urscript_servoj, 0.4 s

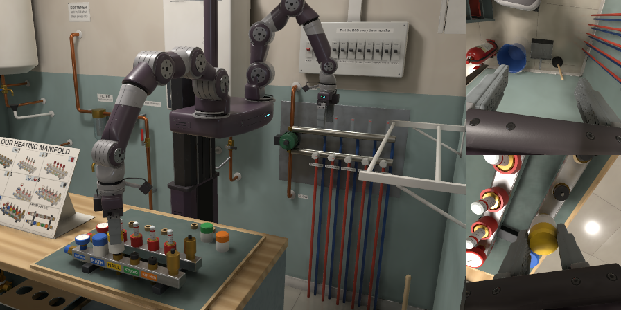R joints 88 61 19 63 0 37 47, 74 -682 989, 0 0 -100, 70 -72 0, 38. L joints 15 0 35 118 0 26 -15, 323 256 1154, 0 0 -100, 0 100 0, 94. Torso joints 914. Base. Camera 847 -1416 1505, -48 83 -28, 87 50 0
servoj([1.5424, 1.0651, 0.3259, 1.1020, 0.0020, 0.6513, 0.8277]) # right
rq_move(151) # right
servoj([0.2588, 0.0069, 0.6142, 2.0652, 0.0020, 0.4567, -0.2606]) # left
rq_move(0) # left
set_torso([0.914])
set_base([0.000, 0.000, 0.0000])

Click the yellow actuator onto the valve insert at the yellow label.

servoj([1.5413, 1.1029, 0.3252, 1.0763, 0.0020, 0.6390, 0.8286]) # right
rq_move(177) # right
servoj([0.2570, 0.0069, 0.6141, 2.0651, 0.0010, 0.4568, -0.2579]) # left
set_base([0.000, 0.000, 0.0002])
